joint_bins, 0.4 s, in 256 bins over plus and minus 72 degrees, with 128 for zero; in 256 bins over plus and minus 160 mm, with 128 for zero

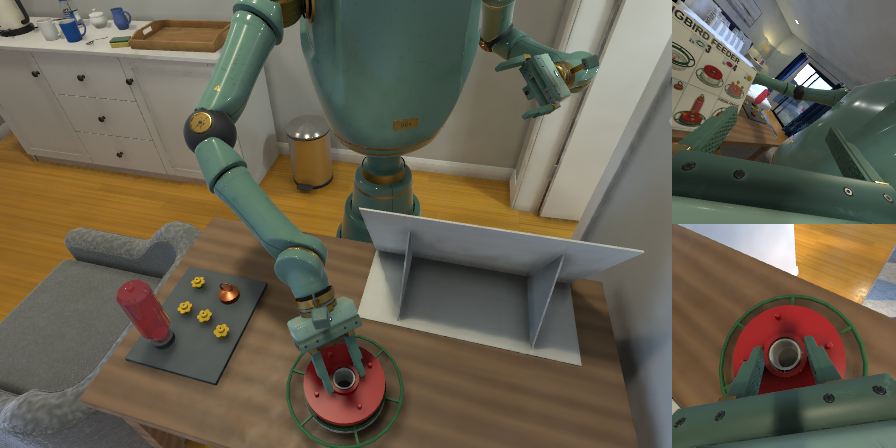R joints 53 39 -77 69 48 -34 -136, 611 -272 59, 64 15 -75, 25 -97 2, 49. L joints -42 22 30 132 -78 93 -80, 206 221 306, 30 -95 8, -80 -20 57, 110. Torso joints 428. Base. Camera 925 -321 715, -71 13 -69, 23 97 -6

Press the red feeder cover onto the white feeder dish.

128 127 127 126 129 130 126 143 128 128 128 128 128 128 128 255 128 128 128 128
